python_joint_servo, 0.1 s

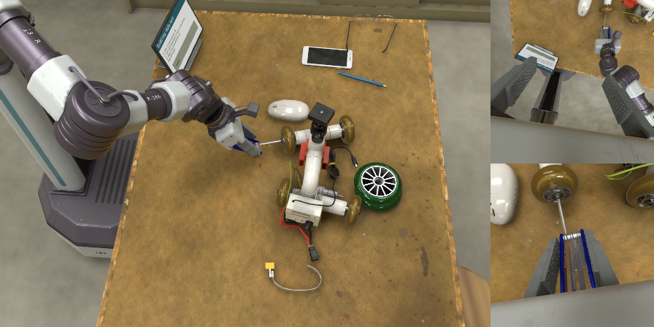R joints 68 44 -108 97 -27 -40 -73, 571 -232 847, 54 5 -84, 27 -96 12, 36. L joints 146 -15 -140 76 -30 66 -166, 510 -71 1290, 0 0 -100, 0 -100 0, 104. Torso joints 835. Camera 629 -891 1896, -6 50 -86, 100 8 -2
right.servo_j([1.188, 0.767, -1.892, 1.690, -0.480, -0.696, -1.276])
right.gripper.move(0.036)
left.servo_j([2.544, -0.257, -2.437, 1.329, -0.520, 1.145, -2.904])
left.gripper.move(0.104)
torso.move(0.835)

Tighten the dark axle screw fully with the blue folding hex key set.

right.servo_j([1.151, 0.855, -1.849, 1.623, -0.362, -0.389, -1.305])
right.gripper.move(0.000)
